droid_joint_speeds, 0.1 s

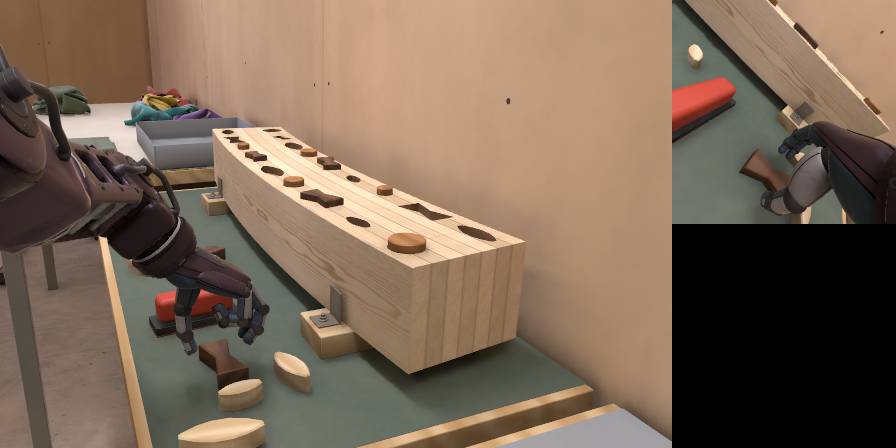R joints 18 45 -77 113 -10 -63 80, 336 -116 803, 0 0 -100, 100 10 0, 49, tips 12 9 104, 20 70 105, 5 70 105, -9 34 56, -18 33 50. Torso joints 791. Base. Camera 215 -708 1126, 38 87 -31, 92 -39 1

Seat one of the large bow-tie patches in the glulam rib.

[-0.07, -0.14, 0.01, -0.41, -0.12, 0.28, 0.07, 0.56, -0.001, 0.119, 0.000, -0.003, -0.127, -0.001, 0.000, -0.120, -0.002, 0.000, 0.000, 0.000, 0.000, 0.000, 0.000, -0.001, 0.000, 0.000, 0.00]
